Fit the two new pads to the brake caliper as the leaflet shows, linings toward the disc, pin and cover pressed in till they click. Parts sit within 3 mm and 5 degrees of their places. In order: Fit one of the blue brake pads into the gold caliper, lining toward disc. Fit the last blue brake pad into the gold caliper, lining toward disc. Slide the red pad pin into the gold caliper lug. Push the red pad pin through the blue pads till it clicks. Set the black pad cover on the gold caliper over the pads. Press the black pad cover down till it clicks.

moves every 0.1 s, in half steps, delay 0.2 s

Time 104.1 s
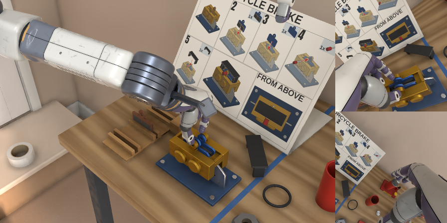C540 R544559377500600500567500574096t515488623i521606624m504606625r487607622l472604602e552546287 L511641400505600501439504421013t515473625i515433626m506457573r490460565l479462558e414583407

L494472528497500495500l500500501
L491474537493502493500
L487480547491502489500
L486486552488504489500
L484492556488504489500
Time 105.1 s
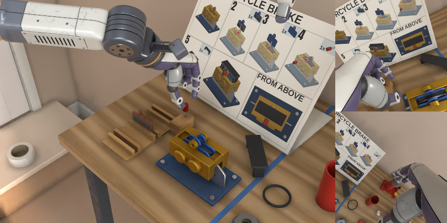C540 R544559377500600500567500574096t515488623i521606624m504606625r487607622l472604602e551546287 L506633419518597487436502423016t515475625i515432626m506457574r490460566l478461560e399580409

L484516559487502487500
L487518556487502484500
L490522554488502486500
L489526553488504486500
L490530547488502489500
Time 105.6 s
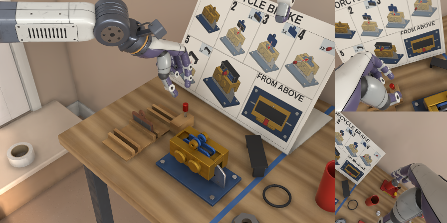C540 R544559377500600500567500574096t515488623i521606624m504606625r487607622l472604602e551546287 L503637433529593476434501425016t515475625i515432626m506457574r490460566l478461560e393584408

L491534542490502488500e505520497
L498538530492502491500
L503540519496502493500
L510536508498500497500
L512532500
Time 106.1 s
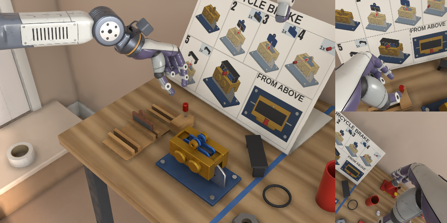C540 R544559377500600500567500574096t515488623i521606624m504606625r487607622l472604602e552546287 L502645443536587467432500426016t515475625i515432626m506457574r490460566l478461560e393589407

L511522498
L505512497
hold
hold
hold
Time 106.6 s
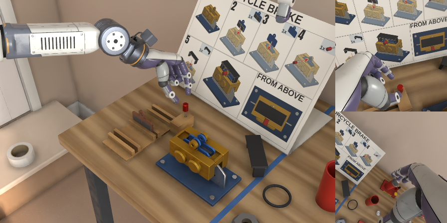C540 R544559377500600500568500574096t515488623i521606624m504606625r487607622l472604602e552546287 L504650443537587466432500426016t515475625i515432626m506457574r490460566l478461560e396593406

hold
L502504499
L502508499
L502512496
L504512495
L504512495
L504510495
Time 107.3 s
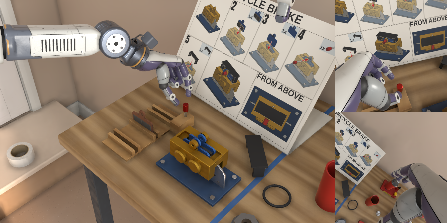C540 R544559377500600500567500574096t515488623i521606624m504606625r487607622l472604602e552546287 L504652442537587467433500426016t515475625i515432626m506457574r490460566l478461560e397594406

L504510495
L503512493
L504512495
L504512495
L505510497
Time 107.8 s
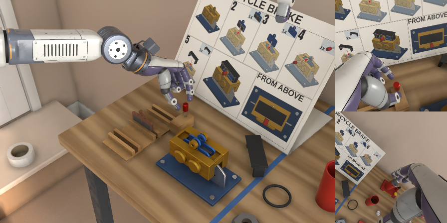C540 R544559377500600500567500574096t515488623i521606624m504606625r487607622l472604602e552546287 L505655441537587467433500426016t515475625i515432626m506457574r490460566l478461560e397595406

L502510496
hold
hold
hold
Lt500494500i500506500
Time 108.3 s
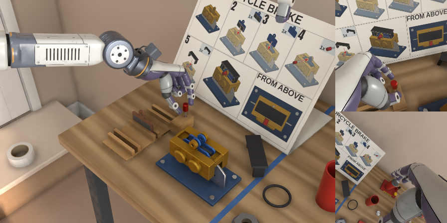C540 R544559377500600500567500574096t515488623i521606624m504606625r487607622l472604602e552546287 L506657440537587467433500426016t515475625i515432626m506457574r490460566l478461560e398596406

hold
Lt500494500i500506500
Lt499495500i500506500
Lt500495500i501506500
Lt500495500i501507500
Lt500497499i500504499
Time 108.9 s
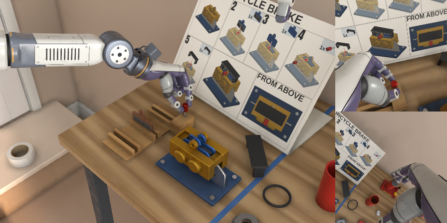C540 R544559377500600500567500574096t515488623i521606624m504606625r487607622l472604602e552546287 L506657440537587467433500426004t515467625i516440626m506457574r490460566l478461560e398596406

Lt501493497i501508497m500500499r500500499l501499499
L500500500t501489496i502511495m500500497r500500497l501500497
Lt501488496i502512496l501500497
Lt501488496m500500497r500500497l501500497
Lm500500497r500500497l501500497
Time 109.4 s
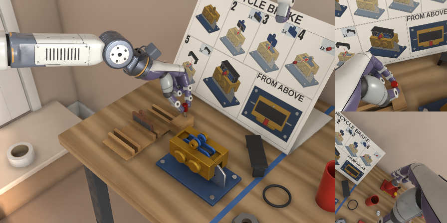C540 R544559377500600500567500574096t515488623i521606624m504606625r487607622l472604602e552546287 L506657440537587467433500426002t515466624i516442625m506457572r490460564l479461558e398596406

Lm500500497
Lt501491498i501509497m500500497r500500497l500500498
Lt501495499i501506498m500500497l500499498
Lm500500497r500499498l500499499
Ll500499500
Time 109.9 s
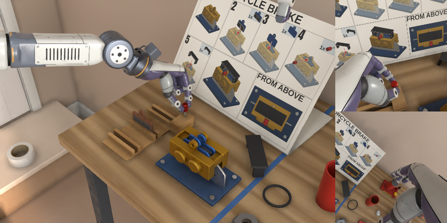C540 R544559377500600500567500574096t515488623i521606624m504606625r487607622l472604602e552546287 L506656440537587467433500426002t514466624i516442626m506456568r490460560l479461554e398596406

Lm500499500r500499500
Lm500500501
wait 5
L500498500
L502494499
L502492499
L500488500
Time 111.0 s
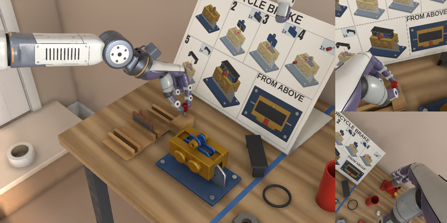C540 R544559377500600500567500574096t515488623i521606624m504606625r487607622l472604602e552546287 L506656440537587467433500426003t515466624i516442626m507456567r490459559l479460554e398596406

L500486500
L500480500
L499478498
L499476498
L497476499
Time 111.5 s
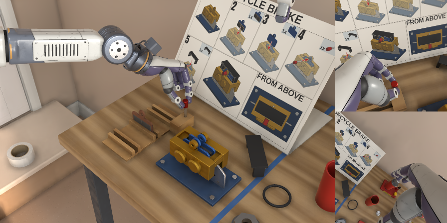C540 R544559377500600500567500574096t515488623i521606624m504606625r487607622l472604602e552546287 L506653440537587467433500426003t515466624i516442626m507456567r490459559l479460554e398595406

L498472501
L501470502t502494498e498480504
L503470501
L503476501
L502484499
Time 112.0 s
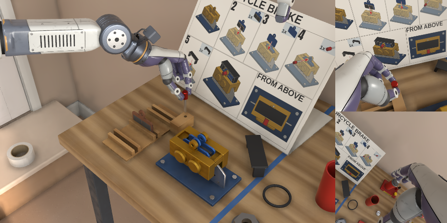C540 R544559377500600500567500574096t515488623i521606624m504606625r487607622l472604602e552546287 L506646440537587467433501426003t515466624i516442626m507456567r490459559l479460554e396591407

hold
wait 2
L498496497
L493490493500502500500
L491486489504504499500
L488484486512508500500
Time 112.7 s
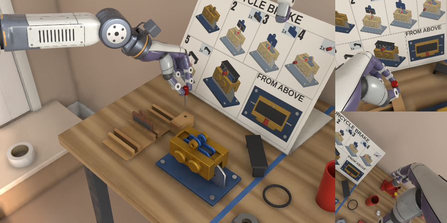C540 R544559377500600500568500574096t515488623i521606624m504606625r487607622l472604602e552546287 L506643440537587467433500426003t516467624i516442626m507456567r490459559l479460554e396589407

L487482484517512501500
L488480482520514501500
L487482480522516500500
L486482478522518500500
L483484478524518501500
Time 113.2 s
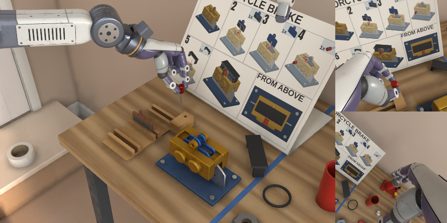C540 R544559377500600500567500574096t515488623i521606624m504606625r487607622l472604602e552546287 L503639437534590473427507432003t516467624i516442626m507456567r490459559l479460554e391587407

L484486475524518501500
L481488472524520501500
L483488470527520501500
L482488469529520500500
L482490466529520500500
